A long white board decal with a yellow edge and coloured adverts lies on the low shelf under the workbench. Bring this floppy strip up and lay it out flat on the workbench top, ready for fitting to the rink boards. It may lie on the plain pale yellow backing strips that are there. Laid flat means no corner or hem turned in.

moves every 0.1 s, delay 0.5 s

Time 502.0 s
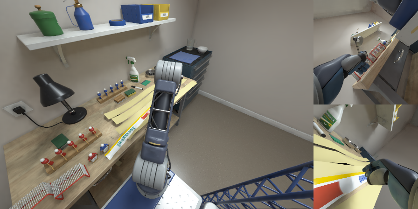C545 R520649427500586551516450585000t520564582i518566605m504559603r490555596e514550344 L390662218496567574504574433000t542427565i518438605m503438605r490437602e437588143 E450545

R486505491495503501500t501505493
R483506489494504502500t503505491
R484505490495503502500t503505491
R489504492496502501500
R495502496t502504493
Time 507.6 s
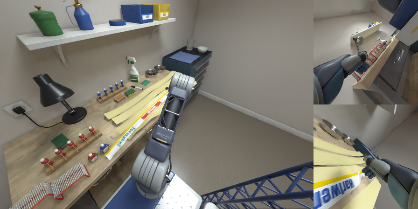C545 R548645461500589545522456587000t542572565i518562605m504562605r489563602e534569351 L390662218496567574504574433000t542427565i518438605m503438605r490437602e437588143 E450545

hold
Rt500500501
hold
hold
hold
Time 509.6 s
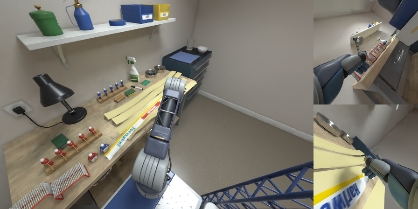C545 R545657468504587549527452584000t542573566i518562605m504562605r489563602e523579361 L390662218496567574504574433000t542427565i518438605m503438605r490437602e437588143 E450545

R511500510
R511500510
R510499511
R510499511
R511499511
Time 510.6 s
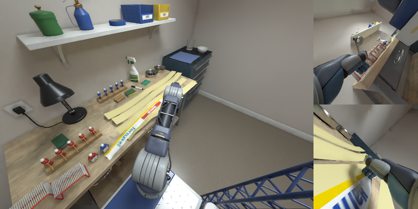C545 R553661478505586550528450582000t542573566i518562605m504562605r489562602e527595364 L390662218496567574504574433000t542427565i518438605m503438605r490437602e437588143 E450545

R507499506
R505499504
hold
R502499500
hold
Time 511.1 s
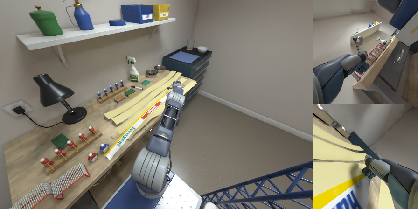C545 R557662483505586550528451582000t542572566i518562605m504562605r489562602e531607364 L390662218496567574504574433000t542427565i518438605m503438605r490437602e437588143 E450545

hold
hold
R500494498
R499487496
R497477490499499500500
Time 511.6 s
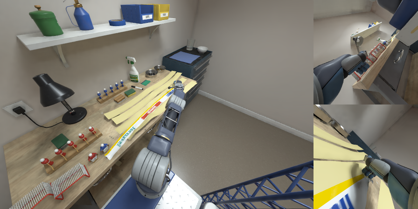C545 R559662485505586550528450582000t542572566i518562605m504562605r489562602e531611364 L390662218496567574504574433000t542427565i518438605m503438605r490437602e437588143 E450545

R495468481498498501500
R497462471496496501500
R497462466494494502500
R498468469494494502500
R500477475495495501500
R501488486497496501500
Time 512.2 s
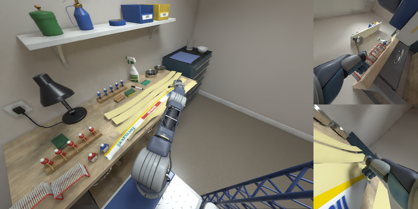C545 R558655482505587550527451583000t542572566i518562605m504562605r489562602e532595362 L390662218496567574504574433000t542427565i518438605m503438605r490437602e437588143 E450545

hold
R500499499
R500499499
hold
hold
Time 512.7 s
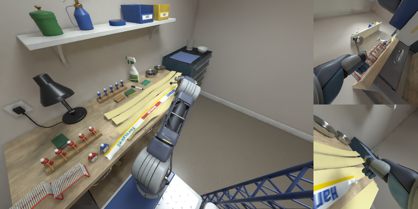C545 R556639467499591542520459589000t542573566i518562605m504562605r489562602e542575350 L390662218496567574504574433000t542427565i518438605m503438605r490437602e437588143 E450545

hold
R501500500
R502500500
hold
R501499499
hold
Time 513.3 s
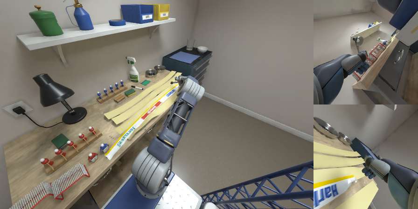C545 R556639466498591542520460589000t542573566i518562605m504562605r489562602e542575350 L390662218496567574504574433000t542427565i518438605m503438605r490437602e437588143 E450545

hold
R507502498501501499500
R515506497502502499500
R523510496504503499500
R530513496505504499500
R538518495506505498500
R545520494508506498500
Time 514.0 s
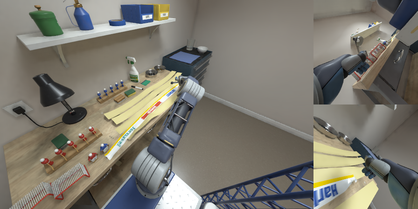C545 R557639466498591542520459589000t542573566i518562605m504562605r489562602e543576350 L390662218496567574504574433000t542427565i518438605m503438605r490437602e437588143 E450545

R542519493507505498500
R534515495506504498500
R525511497505503499500
R519509497504503499500
R510504498
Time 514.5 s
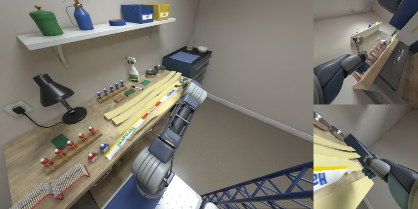C545 R573647464504587549525451584000t542572566i518562605m504562605r489562602e550584349 L390662218496567574504574433000t542427565i518438605m503438605r490437602e437588143 E450545

hold
hold
hold
hold
hold
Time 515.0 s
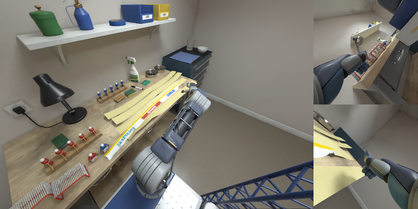C545 R587654463510582557529443577000t542572566i518562605m504562605r489562602e555593348 L390662218496567574504574433000t542427565i518438605m503438605r490437602e437588143 E450545

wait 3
R496497501500499501500
R492495503500498502500
R488494504500498503500
R484495505500497505500
R479494508500496506500
R476495510501496506500
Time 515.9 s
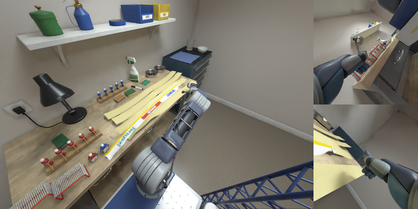C545 R587653463509582557529443577000t542573566i518562605m504562605r489562602e555593348 L390662218496567574504574433000t542427565i518438605m503438605r490437602e437588143 E450545

R473496511501495506500
R473497510500495506500
R474497510500496506500
R472499511500497506500
R472501511499498503500
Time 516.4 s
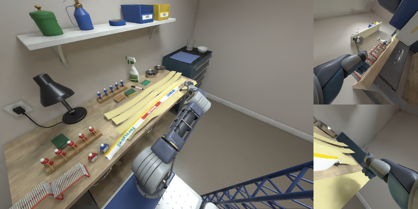C545 R577651467499582558529445579000t542573566i518562605m504562605r489562602e555593348 L390662218496567574504574433000t542427565i518438605m503438605r490437602e437588143 E450545

R473501511499498501500
R473502512499498501500
R475506511498499501500
R482511508
R491514505
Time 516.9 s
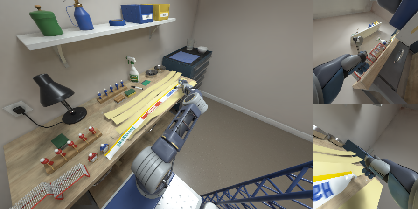C545 R562651473487582556529449581000t542573566i518562605m504562605r489562602e552596351 L390662218496567574504574433000t542427565i518438605m503438605r490437602e437588143 E450545

R497514502
R499511501
R501508499
R501507499
R503505498
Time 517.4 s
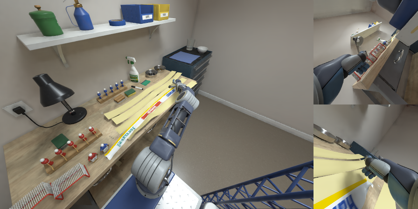C545 R550656478485583554528451582000t542572566i518562605m504562605r489562602e544599357 L391662218496567574504574433000t542427565i518438605m503438605r490437602e437588143 E450545

R505503497
R506500496
R506499496
R506499497
R507500497
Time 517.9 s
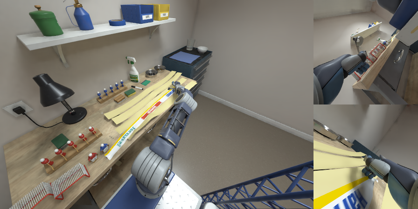C545 R551660478485583555528450582000t542572566i518562605m504562605r489562602e544603357 L390662218496567574504574433000t542427565i518438605m503438605r490437602e437588143 E450545

R508500496
R507499496
R507499497
R508500497
R509500496
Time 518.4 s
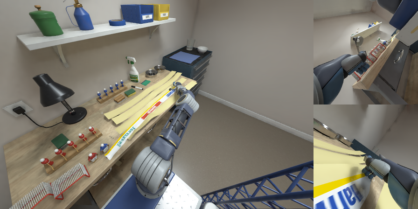C545 R554660477485583555528450582000t542572566i518562605m504562605r489562602e547604356 L390662218496567574504574433000t542427565i518438605m503438605r490437602e437588143 E450545

R507499497
R506499497
R506499497
R505499498
R504499499
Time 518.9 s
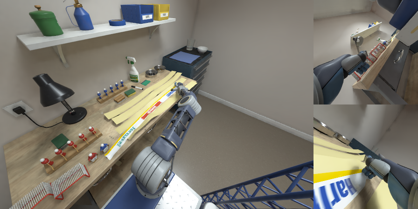C545 R558660475485583555528450582000t542573566i518562605m504563605r489563602e550605354 L390662218496567574504574433000t542427565i518438605m503438605r490437602e437588143 E450545

hold
R501499499
hold
hold
hold
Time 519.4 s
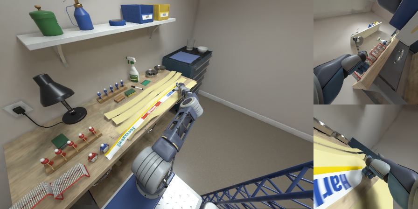C545 R560660474485583555528450582000t542573566i518562605m504563605r489563602e552606352 L390662218496567574504574433000t542427565i518438605m503438605r490437602e437588143 E450545

R501494499
R501489498
R500485496
R497482494499499500500
R495477491497499498500
R493476489495500495500
R493478490493502490500
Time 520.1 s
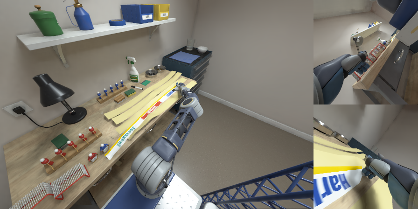C545 R561659474485582555528450582000t542573566i518562605m504563605r489563602e552604352 L390662218496567574504574433000t542427565i518438605m503438605r490437602e437588143 E450545

R497480492492503488500
R499478492493501492500
R500480492495498497500
R498485494497498499500
R495490497498499500500
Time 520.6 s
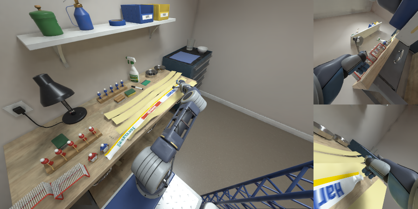C545 R558649470490586550525453585000t542573566i518562605m504563605r489563602e546585352 L390662218496567574504574433000t542427565i518438605m503438605r490437602e437588143 E450545

hold
R499498500
hold
hold
R507502499501500500500
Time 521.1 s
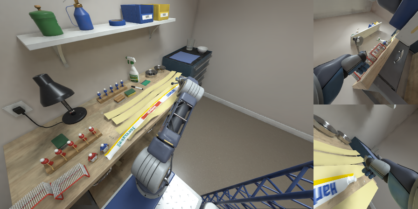C545 R557640466499591542520459589000t542572566i518562605m504563605r489563602e542575350 L390662218495567574504574433000t542427565i518438605m503438605r490437602e437588143 E450545

R514506499503501499500
R522511499504503499500
R528514499505504499500
R537519498507505498500
R541521498508506498500
